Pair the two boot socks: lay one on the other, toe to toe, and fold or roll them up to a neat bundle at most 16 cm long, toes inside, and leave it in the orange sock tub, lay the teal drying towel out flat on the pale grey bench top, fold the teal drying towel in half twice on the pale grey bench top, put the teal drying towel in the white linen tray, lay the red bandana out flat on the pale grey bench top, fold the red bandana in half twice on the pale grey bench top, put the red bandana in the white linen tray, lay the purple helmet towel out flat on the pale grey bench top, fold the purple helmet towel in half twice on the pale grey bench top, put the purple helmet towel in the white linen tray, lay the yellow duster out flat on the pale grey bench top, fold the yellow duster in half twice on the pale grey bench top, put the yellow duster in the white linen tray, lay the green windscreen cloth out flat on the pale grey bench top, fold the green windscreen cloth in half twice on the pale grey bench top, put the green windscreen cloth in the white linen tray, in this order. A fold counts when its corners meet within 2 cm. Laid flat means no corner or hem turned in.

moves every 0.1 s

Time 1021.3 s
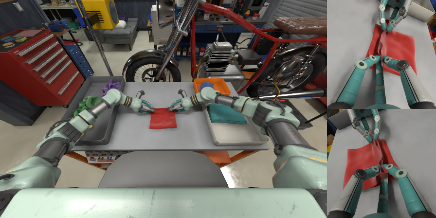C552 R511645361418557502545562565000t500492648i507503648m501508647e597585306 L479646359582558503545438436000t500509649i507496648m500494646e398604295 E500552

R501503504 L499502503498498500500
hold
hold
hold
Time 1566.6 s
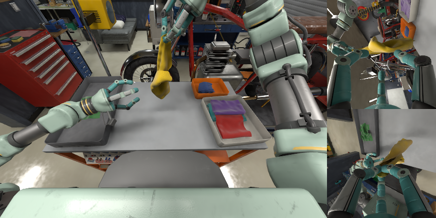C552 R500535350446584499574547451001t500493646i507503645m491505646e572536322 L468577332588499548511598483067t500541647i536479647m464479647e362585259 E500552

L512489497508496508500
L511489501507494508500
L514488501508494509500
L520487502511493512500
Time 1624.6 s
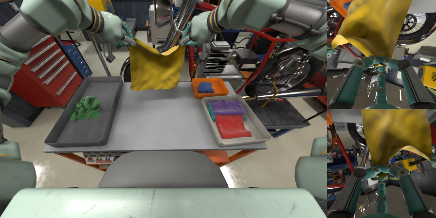C552 R520548375459559570421439504000t500493646i507502645m491506647e606529304 L464547375540558571421561494001t500507646i507497645m491495646e384542304 E500552

L501498498
R499498498
hold
R500499498500499500500
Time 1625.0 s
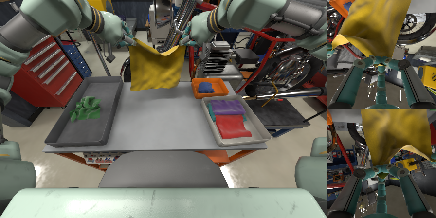C552 R520548375459559570421439504000t500493646i507502645m491506647e606529304 L465547375540558571421561494001t500507646i507497645m491495646e384542304 E500552

R500499498 L500499498
hold
hold
hold
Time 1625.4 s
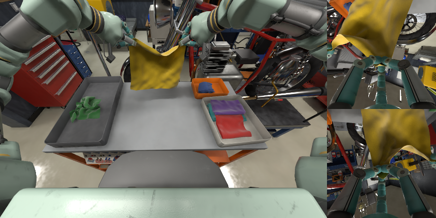C552 R520548375458559569421439503000t500493646i507502645m491506647e606529304 L464547375540558571421561494001t500507646i507497645m491495646e384542304 E500552

hold
hold
hold
hold
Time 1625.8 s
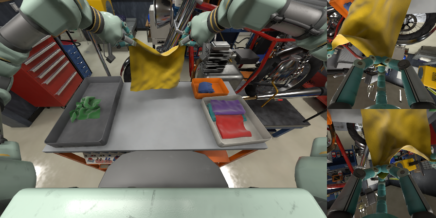C552 R520548375458559569421439503000t500493646i507502645m491506647e606529304 L464547375540558571421561494001t500507646i507497645m491495646e384542304 E500552

hold
hold
hold
hold
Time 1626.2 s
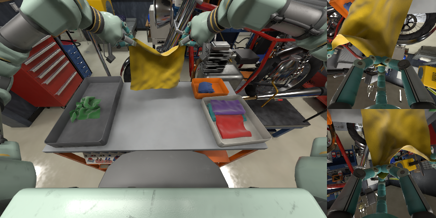C552 R520548375458559569421439503000t500493646i507502645m491506647e606529304 L464547375540558571421561494001t500507646i507497645m491495646e384542304 E500552

R501499508501501500500 L499499508501500500500
R502500518502501500500 L498499518502500500500
R503501532503501500500 L496500533503499501500
R504502542504501499500 L495501543504499501500
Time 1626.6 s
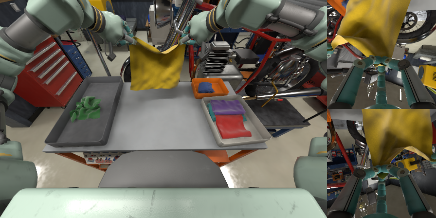C552 R520548380459558570421439503000t500493646i507502645m491506647e604530306 L464547380540558572421561495001t500507646i507497645m491495646e385543306 E500552

R504503549505501499500 L495502550505499501500
R503504552506501499500 L495503552505499501500
R502505553506501499500 L495504552506498501500
R501505553506502499500 L495504551506498501500
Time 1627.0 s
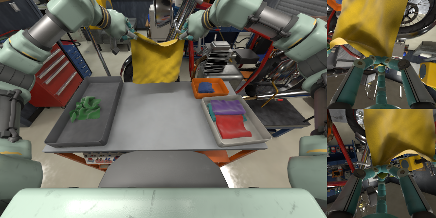C552 R521550397460555574420440501000t500493646i507502645m491506647e598535311 L462548397538554575420560497001t500507646i507497645m491495646e392546310 E500552

R500504552507502500500 L496505551507498501500
R500505552508501500500 L497505551508499501500
R500505551509501500500 L497506551509499500500
R500506550509500500500 L498507551510500500500
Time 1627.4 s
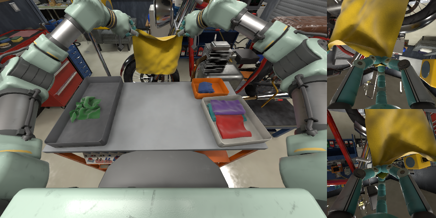C552 R522552415461549578420441497000t500493646i507502645m491506647e589540317 L461550414537549579419559501001t500507646i507497645m491495646e400550315 E500552

R499506549510500500500 L498508550510500500500
R499508550510500500500 L500509549510500500500
R499510550510500501500 L501511549510499500500
R499514549511501501500 L502515548511499500500
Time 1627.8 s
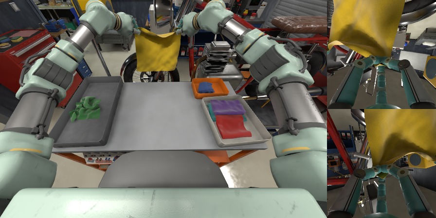C552 R521554429461542582420441492000t500493646i507502645m491506647e576545322 L461553429537542583420559506001t500507646i507497645m491495646e411553320 E500552

R499524540512501501500 L501524541511499500500
R500533530512501500500 L500533532512499501500
R501543517509501500500 L499542519509499500500
R501547507507501500500 L500548509507499500500
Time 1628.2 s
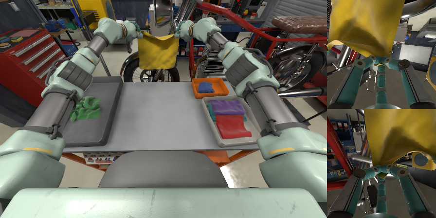C552 R521563444460531587420442484000t500493646i507502645m491506647e562553324 L461563444537531588419557513001t500507646i507497645m491495646e423558323 E500552

R500551500 L500551501504500500500
R500551497503501500500 L500550497503500500500
R500544495 L500542495
R500533494 L500532494
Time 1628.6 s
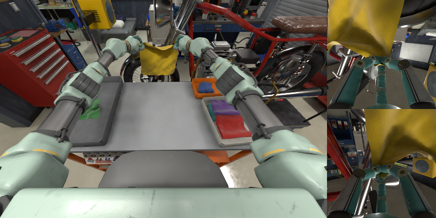C552 R521580446461528588420443483000t500493646i507502645m491506647e558563324 L461580445537528589419557516001t500507646i507497645m491495646e425568323 E500552

R500518493501500500500 L501518494
R501507493 L501507494501500500500
R500501493
hold
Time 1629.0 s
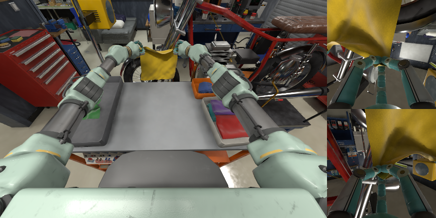C552 R521586446461527588420443482000t500493646i507502645m491506647e557566324 L461585445537527589419557516001t500507646i507497645m491495646e426571322 E500552

hold
L501498495
hold
hold
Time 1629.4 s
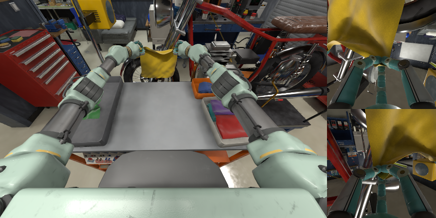C552 R521586446461527588420443482000t500493646i507502645m491506647e556566324 L461585445537527589419557516001t500507646i507497645m491495646e426571322 E500552

hold
hold
hold
hold
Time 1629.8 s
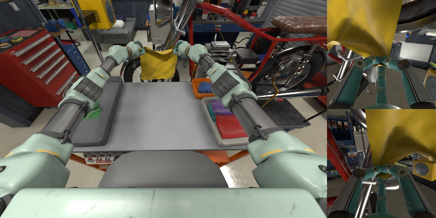C552 R521586446461527588420443482000t500493646i507502645m491506647e556566324 L461585445537527589419557516001t500507646i507497645m491495646e426571322 E500552

hold
hold
hold
hold
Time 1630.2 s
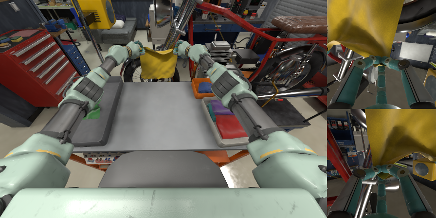C552 R521586446461527588420443482000t500493646i507502645m491506647e556566324 L461585445537527589419557516001t500507646i507497645m491495646e426571322 E500552

hold
hold
R502505493499500500500 L500506494499500500500
R503514492497500500500 L499515492497500500500
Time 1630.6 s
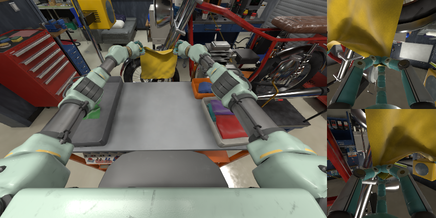C552 R521586446461527588420443482000t500493646i507502645m491506647e556566324 L461585445537527589419557516001t500507646i507497645m491495646e426571322 E500552

R504527488495500500500 L498527490495500500500
R504535485494500500500 L498534487493500500500
R504539481493500500500e516518496 L498538484492499500500
R503539477492500500500e521516495 L499539480492499500500e490515494
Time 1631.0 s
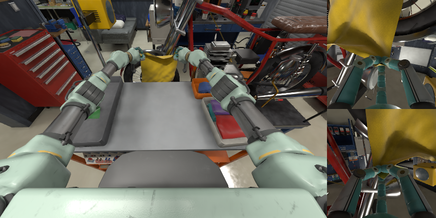C552 R522597444461533586420442486000t500493646i507502645m491506647e558571323 L460596443537533587420558512001t500507646i507497645m491495646e426575321 E500552

R501536472492500500500e530513494 L500537474492500500500e483517491
R500533466491500500500e535513492 L501533469492500500500
R499529461492500500500 L502528463492500500500
R499525457492500500500 L502525460493500500500
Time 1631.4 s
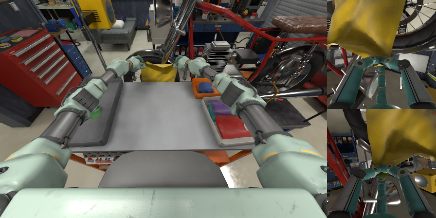C552 R522609436461540583420441491000t500493646i507502645m491506647e569574321 L460608435536540584419559507001t500507646i507497645m491495646e418581317 E500552

R501520454493500500500 L502519457493500500500
R502515453493500500500 L502516455493500500500
R501513454493500500500 L502512454493500500500
R500511455493500500500 L501511454493500500500
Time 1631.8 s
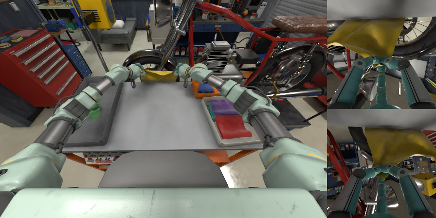C552 R523615422462547579419441496000t500493646i507502645m491506647e583581315 L460614422536547581419559502001t500507646i507497645m491495646e407588310 E500552

R500511455493501500500 L501510454493500500500
R500510454492501499500 L501509454492500500500
R500509455492501499500 L502509454492499501500
R500508455492501499500 L502509455492499501500
